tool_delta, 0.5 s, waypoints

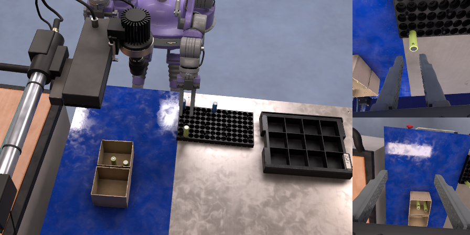R -201 1024 1138, 0 100 0, 100 0 -8, 80. L 95 1245 989, -2 86 -50, 100 0 -4, 27. Camera 1368, 4 79 61, 100 -5 0

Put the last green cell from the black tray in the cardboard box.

R500500500 L505504506500500500500
